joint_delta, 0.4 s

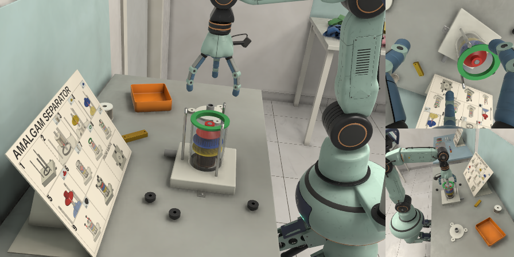R joints 4 -8 97 0 80 -86, 367 -28 249, 0 -1 -100, 14 99 -1, 129, tips 0 -73 147, 62 36 147, -63 36 147. Torso joints 155. Base. Camera 494 969 685, -7 -86 -51, -100 4 7

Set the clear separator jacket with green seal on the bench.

R376519506482476625503t500499500i502501500m499501500 B500500500
